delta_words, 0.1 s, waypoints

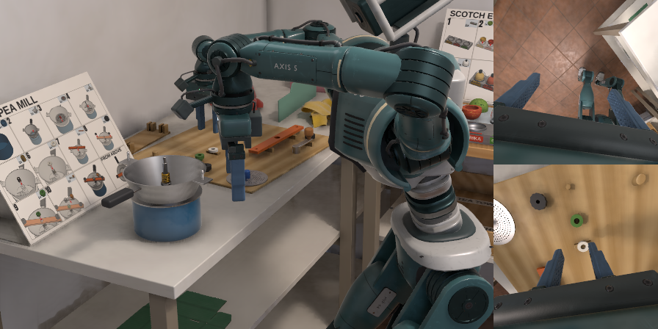R -119 703 2056, 0 100 0, -81 0 58, 40. L -33 522 1255, 0 100 0, -10 0 100, 110. Base. Camera 1658, -1 37 93, 100 3 0

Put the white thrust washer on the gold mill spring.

R right 7 down 19 away 37 tipaway 0 L right 0 B500500500
